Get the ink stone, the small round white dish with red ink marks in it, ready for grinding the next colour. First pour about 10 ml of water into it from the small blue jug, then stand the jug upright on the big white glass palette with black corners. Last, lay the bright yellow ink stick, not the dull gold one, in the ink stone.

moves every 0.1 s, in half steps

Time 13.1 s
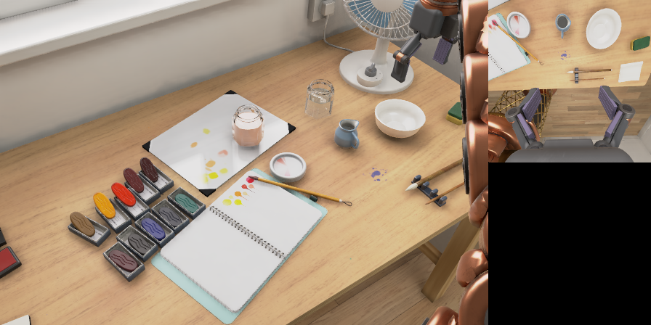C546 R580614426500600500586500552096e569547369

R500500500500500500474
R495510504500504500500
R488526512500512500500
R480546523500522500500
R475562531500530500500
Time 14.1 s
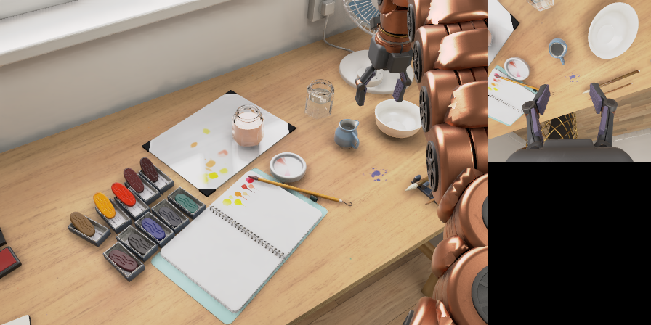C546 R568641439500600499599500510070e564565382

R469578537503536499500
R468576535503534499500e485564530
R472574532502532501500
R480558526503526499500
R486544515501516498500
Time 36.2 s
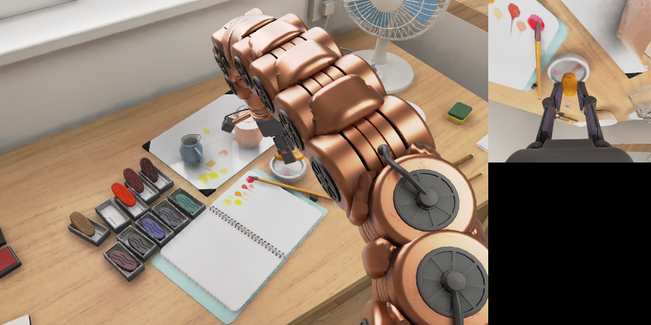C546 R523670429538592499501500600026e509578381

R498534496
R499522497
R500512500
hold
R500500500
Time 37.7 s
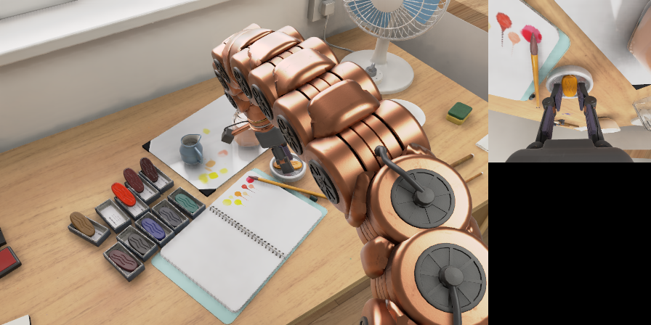C546 R522676428538592500501500600026e509582382

R500506500500498500515
R500506500500498500505
hold
hold
hold
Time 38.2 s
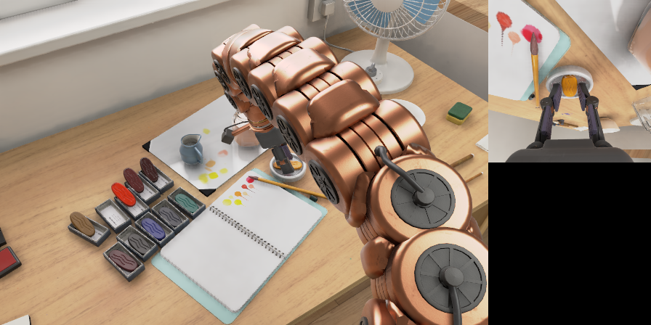C546 R522676428538592500500500600031e509582382

hold
R500500500
R500496500
R500482500
R500468500500500500511
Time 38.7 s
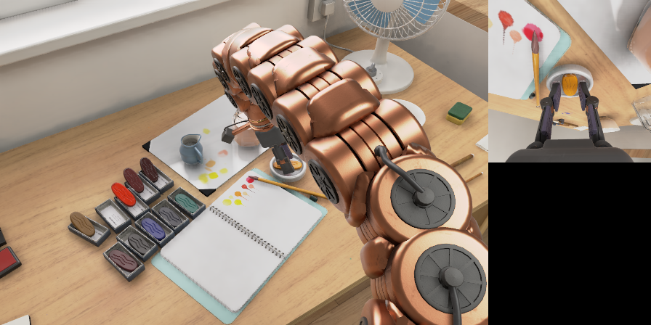C546 R522675428538592500500500600032e508581381

R499450502
R499436502
R498422499
R500414500
R502424501
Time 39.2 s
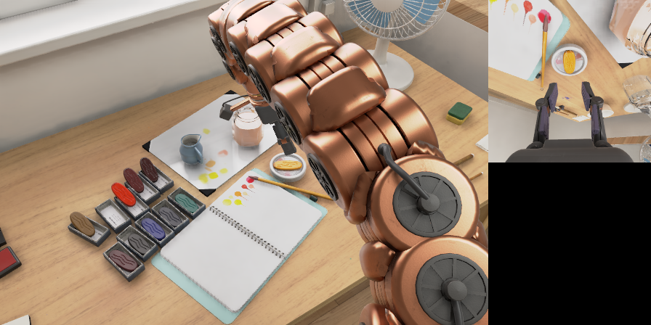C546 R522657428538593501499499600043e508568377

R503446499
R500474500
hold
hold
hold
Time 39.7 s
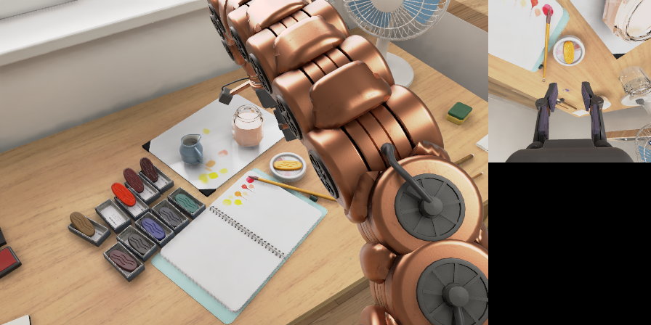C546 R522649428538592500500500600043e508564376

hold
hold
hold
hold
hold
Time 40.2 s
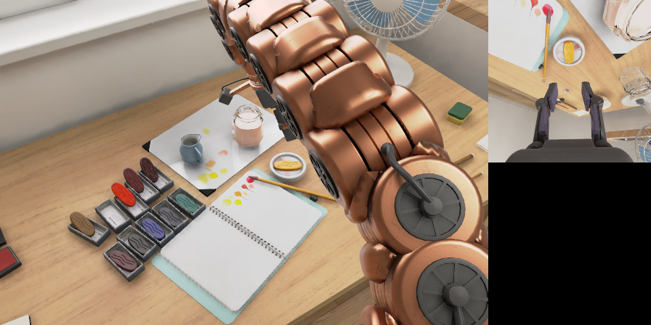C546 R522649428538592500500500600043e508564376

hold
hold
hold
hold
hold
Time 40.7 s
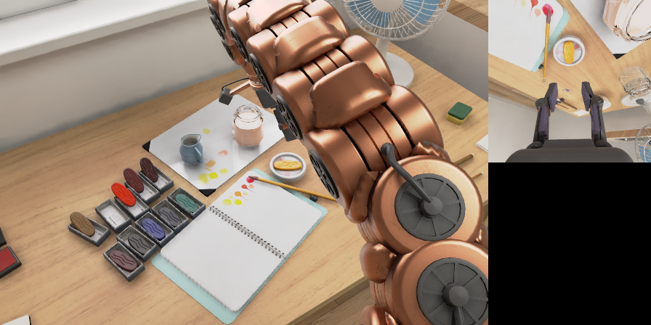C546 R522649428538592500500500600043e508564376

hold
hold
hold
hold
hold
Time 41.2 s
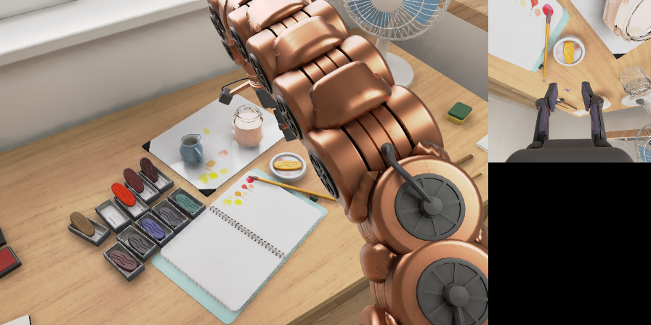C546 R522649428538592500500500600043e508564376

done
